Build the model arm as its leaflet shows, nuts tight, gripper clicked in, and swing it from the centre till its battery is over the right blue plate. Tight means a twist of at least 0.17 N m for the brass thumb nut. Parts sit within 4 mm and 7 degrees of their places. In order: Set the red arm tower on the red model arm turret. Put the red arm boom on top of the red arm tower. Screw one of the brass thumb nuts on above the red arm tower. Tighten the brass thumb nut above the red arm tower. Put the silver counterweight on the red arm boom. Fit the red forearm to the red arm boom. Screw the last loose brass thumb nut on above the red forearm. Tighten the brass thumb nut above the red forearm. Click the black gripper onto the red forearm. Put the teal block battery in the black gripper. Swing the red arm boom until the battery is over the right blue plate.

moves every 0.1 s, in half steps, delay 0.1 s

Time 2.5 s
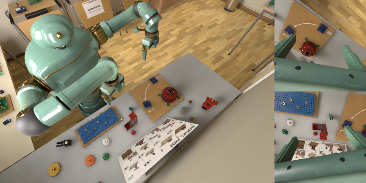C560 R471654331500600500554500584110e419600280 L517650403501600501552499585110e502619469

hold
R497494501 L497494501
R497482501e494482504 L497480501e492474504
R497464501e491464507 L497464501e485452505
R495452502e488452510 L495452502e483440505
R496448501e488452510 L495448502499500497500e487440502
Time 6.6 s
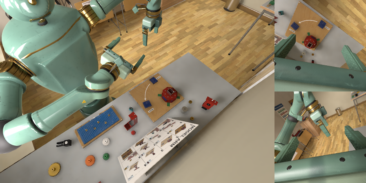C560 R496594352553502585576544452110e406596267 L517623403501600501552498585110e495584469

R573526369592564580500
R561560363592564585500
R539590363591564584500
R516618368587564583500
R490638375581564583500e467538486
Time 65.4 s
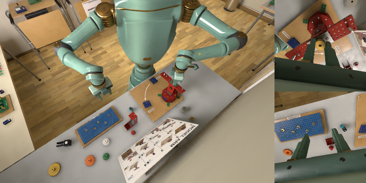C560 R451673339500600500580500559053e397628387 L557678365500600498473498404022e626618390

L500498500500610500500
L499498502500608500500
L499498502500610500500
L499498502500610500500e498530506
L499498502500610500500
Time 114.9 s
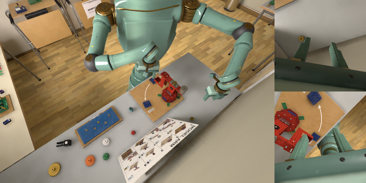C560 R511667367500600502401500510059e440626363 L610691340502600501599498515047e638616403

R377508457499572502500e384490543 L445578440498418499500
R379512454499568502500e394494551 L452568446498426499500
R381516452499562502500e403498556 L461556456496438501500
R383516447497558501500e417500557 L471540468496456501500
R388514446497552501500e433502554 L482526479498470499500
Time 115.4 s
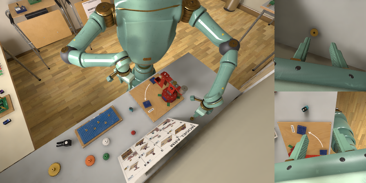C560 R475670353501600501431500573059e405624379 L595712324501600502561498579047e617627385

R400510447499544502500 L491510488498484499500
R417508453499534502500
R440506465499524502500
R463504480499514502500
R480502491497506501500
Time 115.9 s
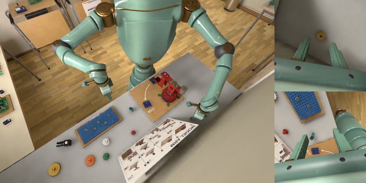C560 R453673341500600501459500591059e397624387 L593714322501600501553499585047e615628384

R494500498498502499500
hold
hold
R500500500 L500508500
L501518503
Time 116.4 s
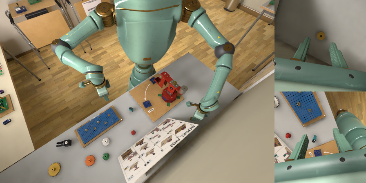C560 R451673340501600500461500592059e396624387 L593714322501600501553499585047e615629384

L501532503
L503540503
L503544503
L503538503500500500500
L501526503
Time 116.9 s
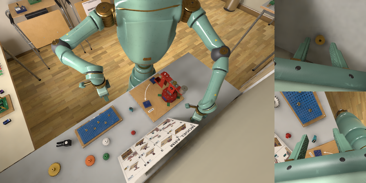C560 R451673340501600500461500592059e396624387 L594723323501600501553499585047e612634384

L499514502
L499506502
hold
hold
L500498500500500500460
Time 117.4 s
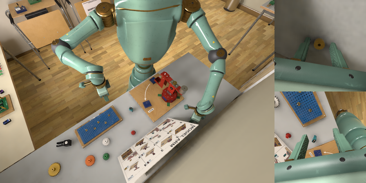C560 R451673340501600500461500592059e396624387 L594728323501600501553498585047e610637384

L500498500500500500460
L500498500500500500460
hold
hold
L500500500500500500460
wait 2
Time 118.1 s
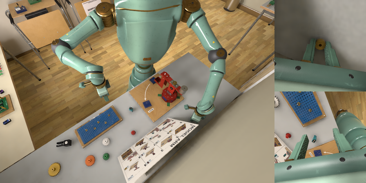C560 R451673340501600500461500592059e396624387 L594727323501600502553498585023e610637384

hold
hold
L499488502
L499474502
L500456500
L499446502
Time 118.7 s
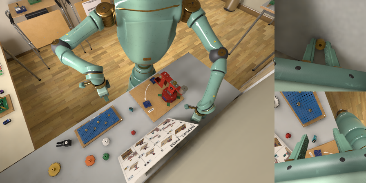C560 R451673340501600500461500592059e396624387 L594724323501600501553498585023e613633384

L499452502
L501468503
L500484500
L500494500
hold
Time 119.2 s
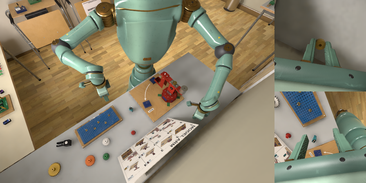C560 R451673340501600500461500592059e396624387 L594715323501600502553498585023e616629385

hold
L492484505
L479466510
L465444513
L453428517e508452495
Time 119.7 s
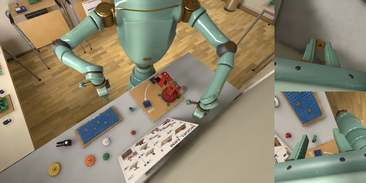C560 R451673340501600500461500592059e396624387 L591710324501600501553498585023e617627385

L453426517502498501500
L460434517
L471448515
L481466510
L489482507
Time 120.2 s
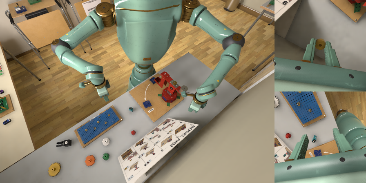C560 R451673340501600500461500592059e396624387 L581693328500600501552499585023e620616385

L497494503
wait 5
L500500500
hold
hold
hold
B499499502
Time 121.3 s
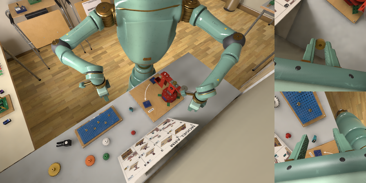C560 R451673340501600500461500592059e396624387 L580692329500600502552498585023e619615385

B498494511
B496487523
L497498501 B494480535
B492474546
B491469555
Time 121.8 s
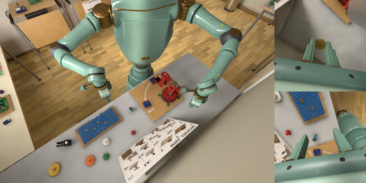C560 R454673337500600500453500588059e396624381 L583692336500600502545498589023e618615393

B490464563
B489460570
B488458575
B488457577
B488456576
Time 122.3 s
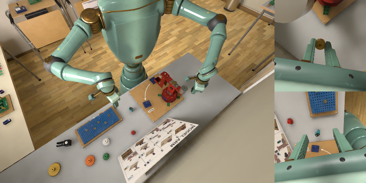C560 R465673329501600500432500573059e397624358 L590692361500600502521498598023e610615423

B488457574
B489460570
B490464564
B491468556
B492473547
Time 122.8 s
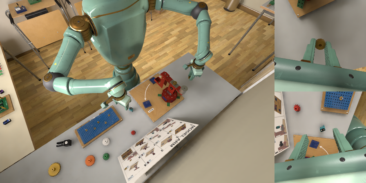C560 R478673323501600500415500553059e405624333 L590692387499600502495498600023e593615454

B493480536
B495487524
B498493512
hold
hold
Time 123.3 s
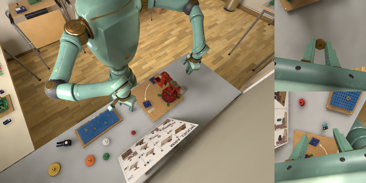C560 R483673322501600500410501544059e411624323 L588692397499600502485498599023e582615465

hold
hold
L484490496
L469482491
L448470485
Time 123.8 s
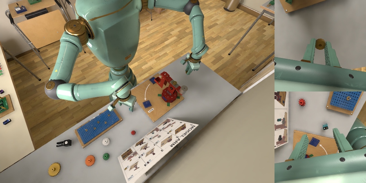C560 R483673322501600500410500545059e410624323 L586691396499600502485498599023e582614465

L428460482502498501500
L413448477
L406444472501498503500
L406444472501496503500
L412448474
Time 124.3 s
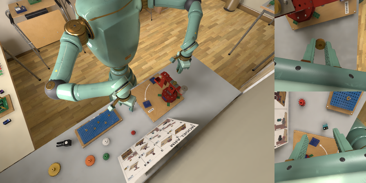C560 R483673322501600500411500545059e411624323 L565678390499600502483497599023e580606459

L421454477501498503500
L432462483503498503500
L453476489
L472490494500500500500
L484500498
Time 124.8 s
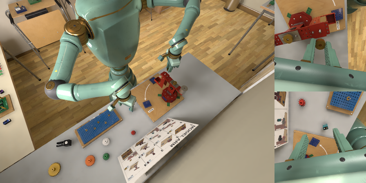C560 R483673322501600500411500545059e411624323 L547669385498600504481496598023e575597448

L491504501
L496508501
L498508499
L498508499
L499508502
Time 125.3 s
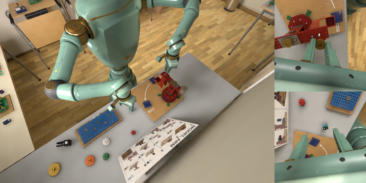C560 R483673322501600500411500545059e411624323 L546671385498600504481496598023e575598448

hold
hold
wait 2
L496500499
L495502496
L494502493
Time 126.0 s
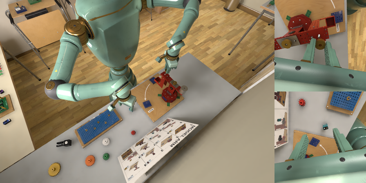C560 R483673322501600500411500545059e411624323 L545672384498600504481496598023e574598447

L494504493
L495504496
L496502499
L498500499
hold
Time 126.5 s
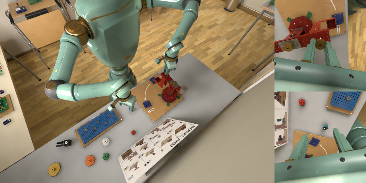C560 R483673322501600500411500545059e411624323 L544673383498600504481496598023e574599446

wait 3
L499500502
hold
hold
L499498502
hold
hold
L499500502
L499504502
L499510502
L499512502
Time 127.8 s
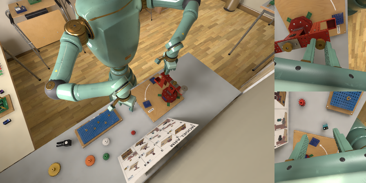C560 R483673322501600500411500545059e411624323 L544674383498600504481496598023e574600446

L499510502
L499506502
L499502502498500499500
hold
hold
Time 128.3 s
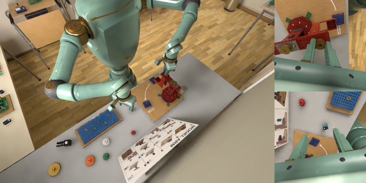C560 R483673322501600500411500545059e411624323 L544676384498600503481497598023e574601446

L500502500
L500504500500506500500
L499502502500530500500
L499498502500560500500
L499500502499586502500
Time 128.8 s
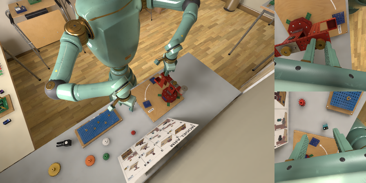C560 R483673322501600500411500545059e411624323 L544676384498600503491497600023e574602446

L499500502499602502500
L499500502497608501500
L500500500497610501500
L500498500499610502500
L499498502499610502500
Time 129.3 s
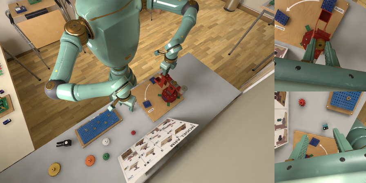C560 R483673322501600500411500545059e411624323 L545676384500600503575499566022e575610447

L497500501497608501500e501538504
L497500501497608501500
L499498502499610502500
L499498502499610502500
L497500501497610501500
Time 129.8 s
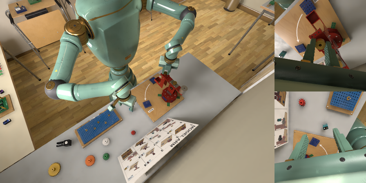C560 R483673322501600500411500545059e410624323 L545676383500600501591501460022e575620448

L499500502497610501500
L500498500497608501500e494534500
L500498500499610502500
L500500500498610499500
L499500502497610501500
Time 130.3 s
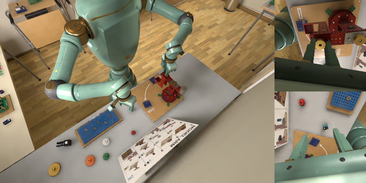C560 R483673322501600500411500545059e411624323 L545676382498600501522501402022e574627448

L499500502497610501500e489536500
L497500501497610501500
L497500501497608501500
L499498502499608502500
L499498502499610502500e484534496
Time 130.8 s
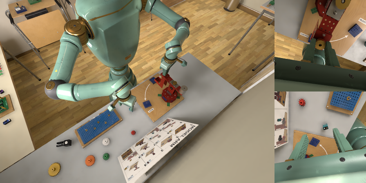C560 R483673322501600500411500545059e411624323 L544677382498600501427499432022e571635448

L497498501497610501500
L499498502497610501500e492516499
L499498502499606502500e500498500
L499498502499594502500
L499498502500576500500e503496499
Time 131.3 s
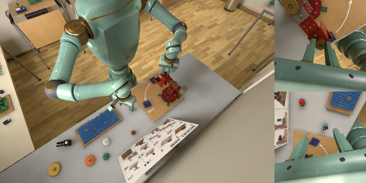C560 R483673322501600500411500545059e411624323 L544677383497600502404497528022e569641448

L499498502500544500500
hold
hold
hold
L500498500500500500515
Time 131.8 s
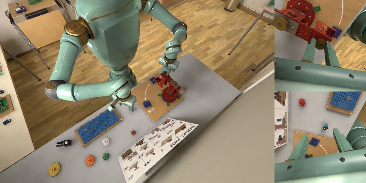C560 R483673322501600500411500545059e411624323 L544677383497600503420496560022e569641447

L500498500500500500513
hold
hold
L497500501500492500500
L497498501500478500500
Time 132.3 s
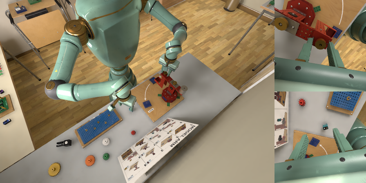C560 R483673322501600500411500545059e411624323 L544677383497600503420496560035e569641447

L499498502501450498500
L502498501501418498500
L502498501501398498500
L500498500501392498500
L497498501503392499500
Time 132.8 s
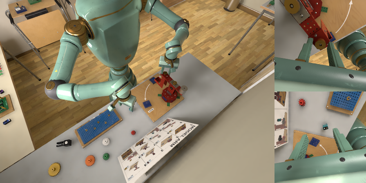C560 R483673322501600500411500545059e411624323 L544676383497600502400497507035e571635448

L499498502503392499500
L501498503501392498500e508474503
L499498502501392498500
L500498500501392498500
L500500500501392498500
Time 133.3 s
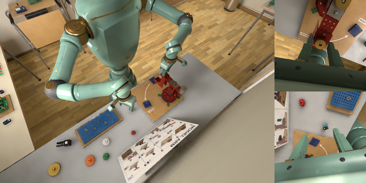C560 R483673322501600500411501545059e411624323 L544676382498600500443499418035e574627448

L500500500501392498500
L500498500503392499500
L499498502503390499500
L499498502503390499500
L499498502501392498500e501476498
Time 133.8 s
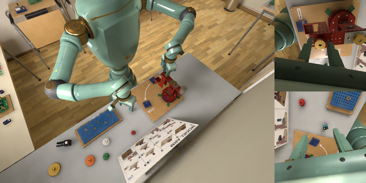C560 R483673322501600500411500545059e411624323 L545677383500600501550501414035e575616448

L497500501501392498500
L499500502501392498500
L500498500503392499500
L500498500503392499500
L500498500501392498500
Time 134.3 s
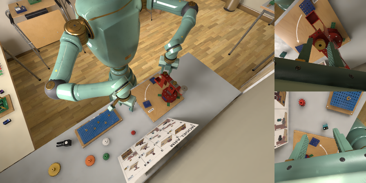C560 R483673322501600500411500545059e411624323 L545677383500600502599500488035e575610447

L500498500501390498500
L497498501501390498500
L497500501501392498500
L499500502501392498500
L500498500501392498500
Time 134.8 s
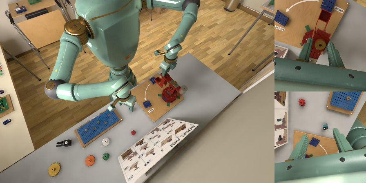C560 R483673322501600500411500545059e411624323 L544677384500600503553498585035e573599445

L498498499501392498500
L499498502500418500500
L499498502500460500500
hold
hold
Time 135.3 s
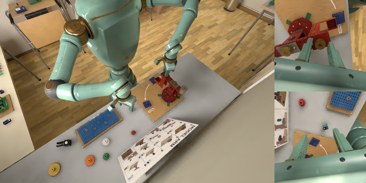C560 R483673322501600500411500545059e411624323 L544676384498600503486497599035e571593444

L500500500500502500465
hold
L499500502500500500500
hold
L500500500500516500500
